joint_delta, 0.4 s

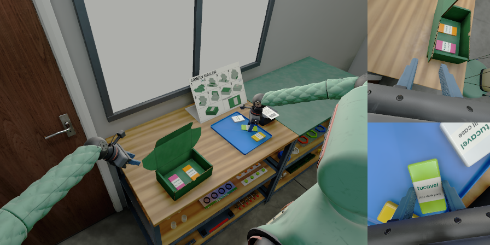R joints 94 69 -123 95 91 -54 -22, 721 -561 17, 7 8 -99, 73 -68 0, 49. L joints 94 60 -107 111 118 -47 -50, 719 203 221, 3 -65 -76, -100 -7 2, 40. Torso joints 758. Base. Camera 50 389 1022, 62 -42 -66, -56 -83 0

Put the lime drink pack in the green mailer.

R509506508510500484503490 B500500500
